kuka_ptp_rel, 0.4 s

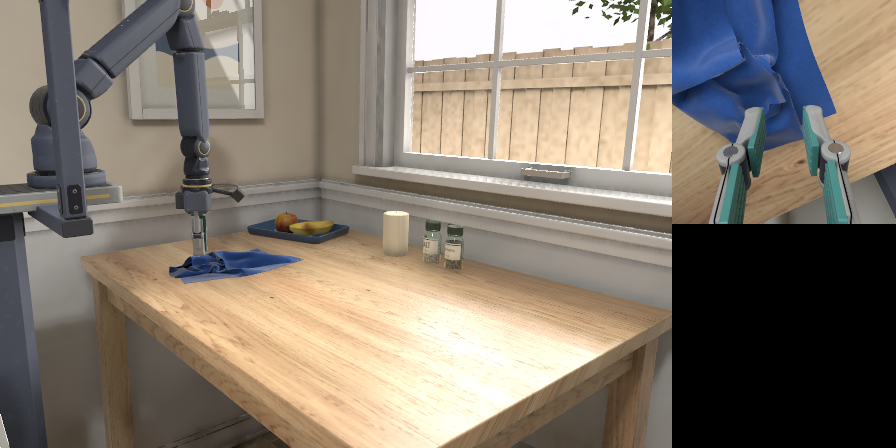R joints -8 44 0 134 -8 2 51, 388 41 70, 0 0 -100, -57 -82 0, 28. Camera -161 -1115 381, 62 76 -20, 77 -63 0

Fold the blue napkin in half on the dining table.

PTP_REL {A1 0.18, A2 -0.44, A3 -0.11, A4 0.81, A5 0.68, A6 -0.36, A7 0.57}
